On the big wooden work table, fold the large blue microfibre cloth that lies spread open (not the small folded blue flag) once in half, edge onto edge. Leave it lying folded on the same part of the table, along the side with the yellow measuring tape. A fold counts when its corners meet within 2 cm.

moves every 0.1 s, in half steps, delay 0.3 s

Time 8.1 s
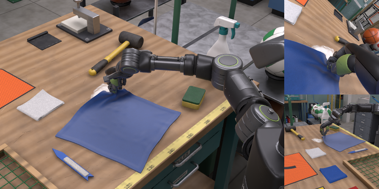C538 R481739553500600501448499586000t517546611i525554611m507561614r489554612l472555598e574693513

R546478477500460500500m500494498r500499500l500499500
R549484476500462500500t502511496
R549488474498462499500i498494498
R549494474498462499500
R549500476498460499500
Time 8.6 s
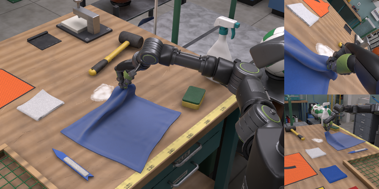C538 R491732548500600501422499563000t516546612i525554610m506561615r489552611l472554598e588701512

R549506476498460499500
R549508476498462499500
R549512476498462499500
R547516475498460499500
R546520477501460498500
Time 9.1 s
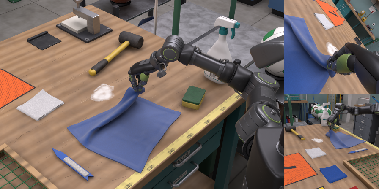C538 R504732542500600500406500533000t517546612i524554611m506560615r489551611l472553598e599707509

R544524476501462498500
R543528478498462499500
R541532479498460499500
R534532483498464499500
R529530485500468500500
